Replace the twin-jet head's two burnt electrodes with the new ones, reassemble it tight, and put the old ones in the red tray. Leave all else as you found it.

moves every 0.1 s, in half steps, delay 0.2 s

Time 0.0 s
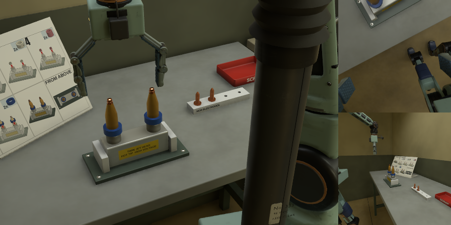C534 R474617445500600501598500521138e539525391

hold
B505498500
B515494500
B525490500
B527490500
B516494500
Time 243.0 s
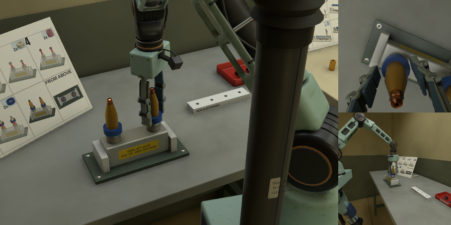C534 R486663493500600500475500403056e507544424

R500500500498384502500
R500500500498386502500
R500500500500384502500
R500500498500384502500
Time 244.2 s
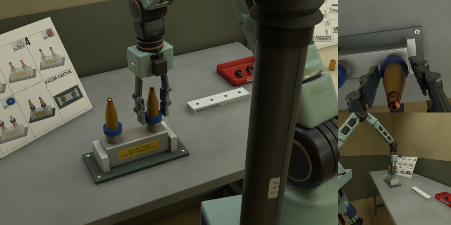C534 R486663494500600500570500572056e525541435

R500500500500386502500
R500500500500384502500
R500500500500386502500
R500500500500384500500
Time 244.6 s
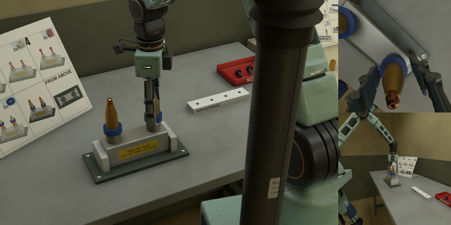C534 R486663494500600500491500600056e531541439

R500500500500384500500
R500500500500386502500
R500500500500384502500
R500500500500386502500
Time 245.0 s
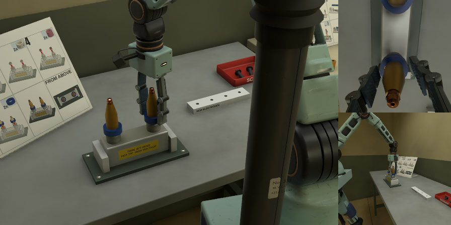C534 R486663494500600500417500556056e537543443

R500500500500386502500
R500500500500386502500e523510517
R500500500500384502500
R500498500500412500480
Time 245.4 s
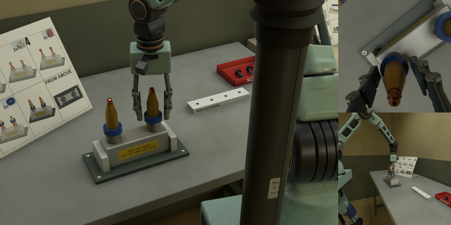C534 R486663494500600500404500473056e543545447

R502500500500456500500
hold
hold
hold
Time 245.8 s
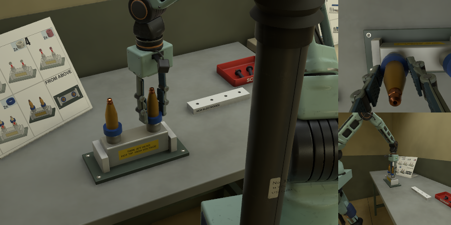C534 R486663494500600500422500437045e545546449

hold
R502500502500526500500
R502502500500574498500
R502502500500606498500
